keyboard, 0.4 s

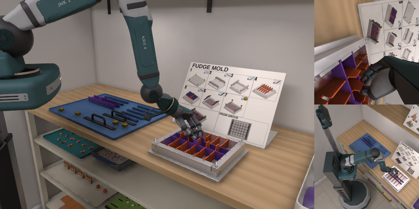R 142 405 821, 49 78 -38, 60 1 80, 10, tips 15 35 124, 24 61 125, 6 60 126. Base. Camera 1309, 0 33 95, 100 0 0

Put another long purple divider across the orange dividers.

> r24 s1 index 0 -2 0 middle 0 0 -1
